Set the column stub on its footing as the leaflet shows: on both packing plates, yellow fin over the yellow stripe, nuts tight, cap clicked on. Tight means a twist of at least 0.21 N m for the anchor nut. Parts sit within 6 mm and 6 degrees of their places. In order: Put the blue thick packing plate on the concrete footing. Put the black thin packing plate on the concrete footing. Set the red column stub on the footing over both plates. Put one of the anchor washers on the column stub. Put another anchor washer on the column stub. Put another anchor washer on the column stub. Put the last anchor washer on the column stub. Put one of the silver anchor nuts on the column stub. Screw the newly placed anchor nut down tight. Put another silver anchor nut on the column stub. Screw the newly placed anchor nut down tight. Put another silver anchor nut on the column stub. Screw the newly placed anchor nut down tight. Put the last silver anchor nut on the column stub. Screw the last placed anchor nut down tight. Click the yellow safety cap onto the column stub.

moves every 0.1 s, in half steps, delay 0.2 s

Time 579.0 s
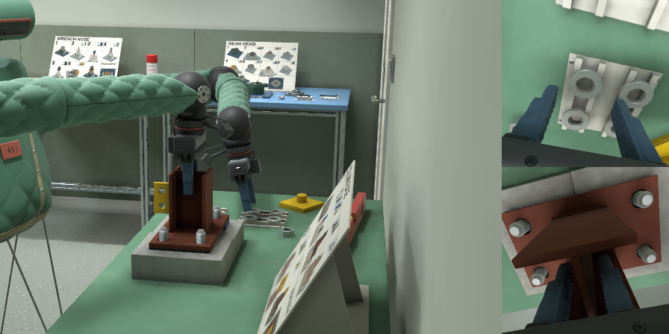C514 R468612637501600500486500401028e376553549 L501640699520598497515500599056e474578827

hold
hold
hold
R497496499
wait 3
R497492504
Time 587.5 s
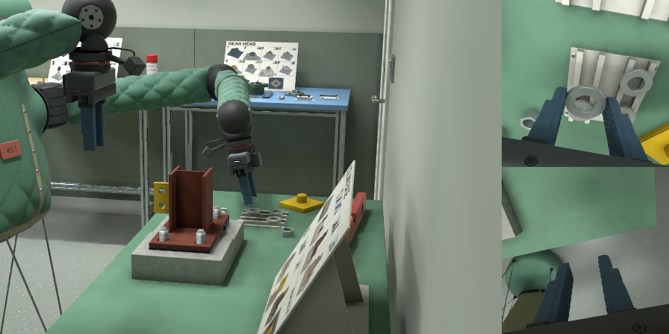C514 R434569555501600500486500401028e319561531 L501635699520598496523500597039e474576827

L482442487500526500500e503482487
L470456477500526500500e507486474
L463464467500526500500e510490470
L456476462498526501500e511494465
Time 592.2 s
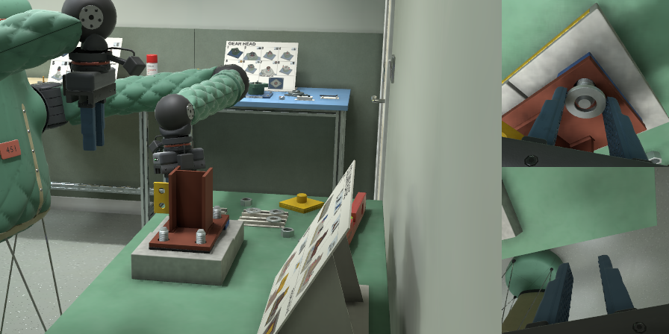C514 R434569555501600500486500401028e319561531 L462629658511598483585499552039e482572792

L500504504
L499502503
L499500503
L499500503
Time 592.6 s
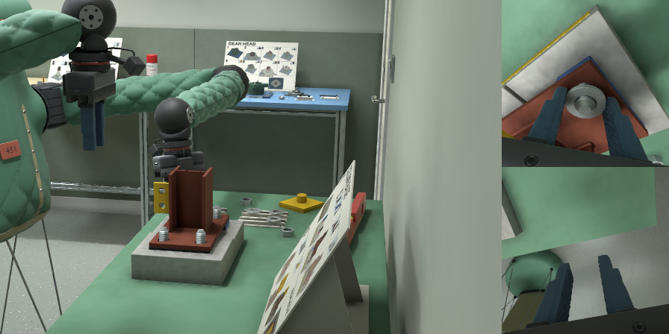C514 R434569555501600500486500401028e319561531 L462630658511598483585499552039e482573792

hold
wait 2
L499500503
L499504503500500500515
L499502503500500500513
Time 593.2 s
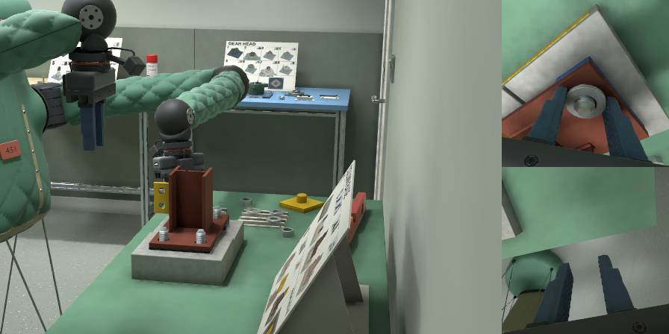C514 R434569555501600500486500401028e319561531 L462631658511598483585499552039e482573792

hold
hold
hold
hold
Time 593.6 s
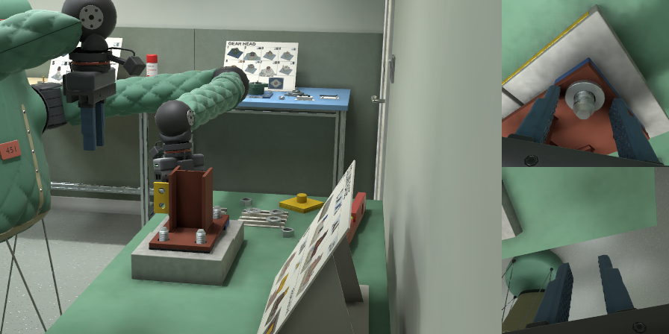C514 R434569555501600500486500401028e319561531 L462632658511598483585499552052e482574792

L497492504
L497486504
L498472501
L501462502
L512454510
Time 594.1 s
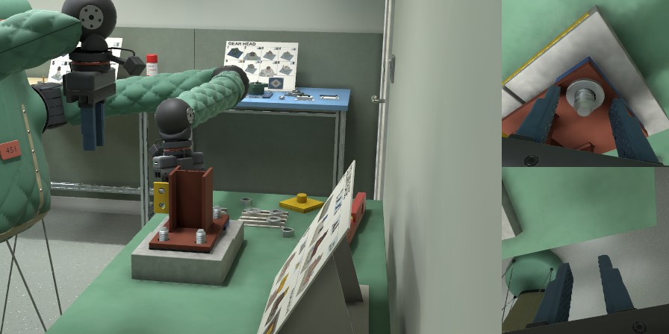C514 R434569555501600500486500401028e319561531 L462630659511598483585499552052e482573792

L526452520
L545466535500496500500
L561482550500492500500
L567494553498484501500e494506550
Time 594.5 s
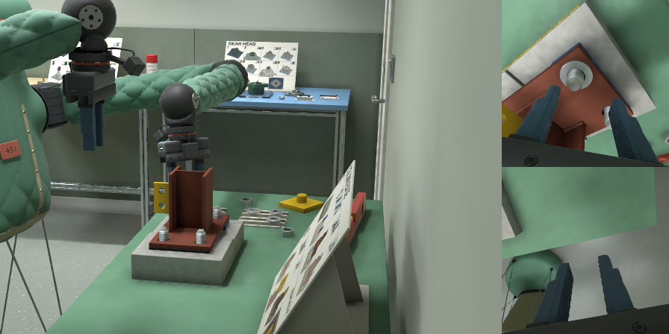C514 R434569555501600500486500401028e319561531 L466621661511598483585499552052e481569794

L567498553500476500500
L565496552500470500500
L567496553500468500500
L569498552500468500500
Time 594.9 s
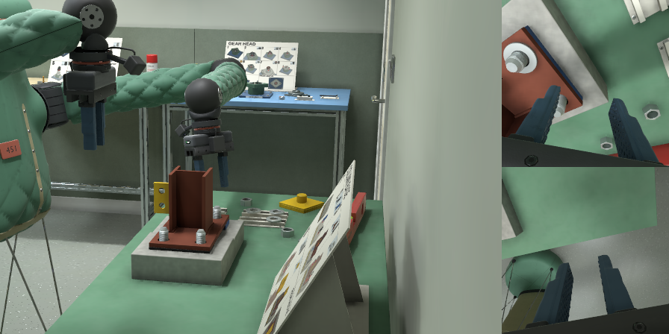C514 R434569556501600500486500401028e319561531 L480620672513598485577500564052e479569806

L567500553500468500500
L567500553499468498500
L568500555499468498500e493504526
L567504551500468500500e495504521
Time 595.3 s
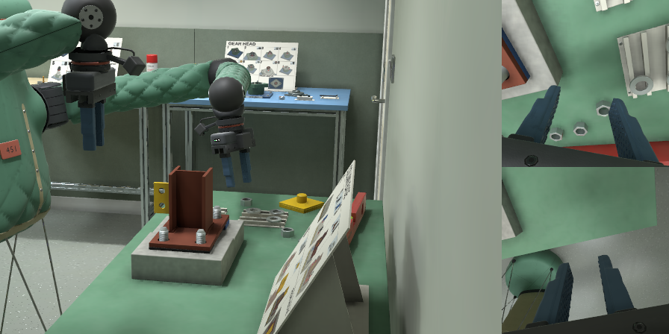C514 R434569555501600500486500401028e319561531 L496621683516598488559500580052e477570815

L563508549500468500503e497510513
L558528543502468499500e500518509
L545546535502468499500e503522501
L527558522499468498500
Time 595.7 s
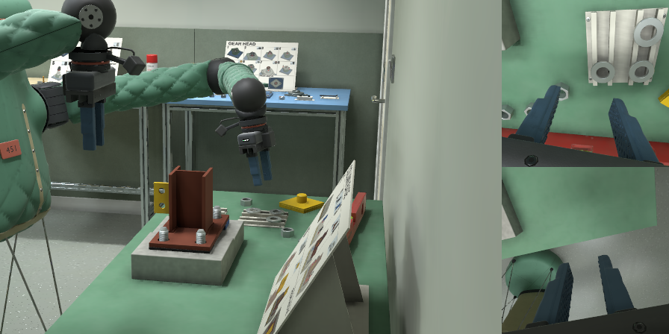C514 R434569555501600500486500401028e319561531 L510623693518598492538500592052e475571822

L510562511499472498500
L500552504500482500500
L498540501500490500500
L498528501
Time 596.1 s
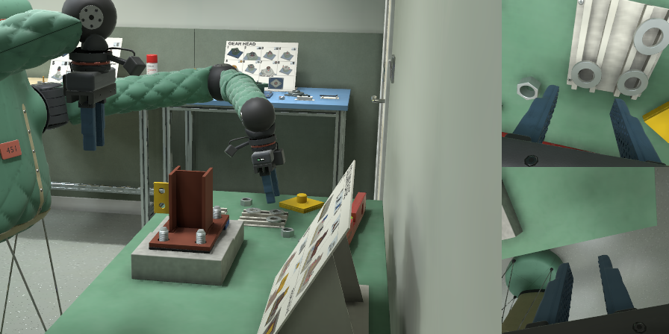C514 R434569555501600500486500401028e319561531 L515636697520598496518500598055e475575823

L499516503
hold
hold
hold
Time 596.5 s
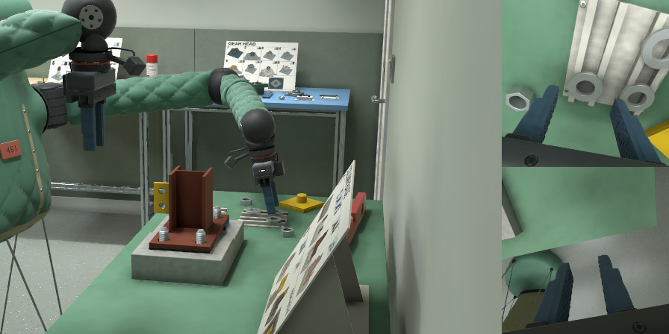C514 R434569555501600500486500401028e319561531 L516641697520598497515500599055e476579823

L498504501500500500496
L500512500
L500520500
L498522501
L498520501501500497500
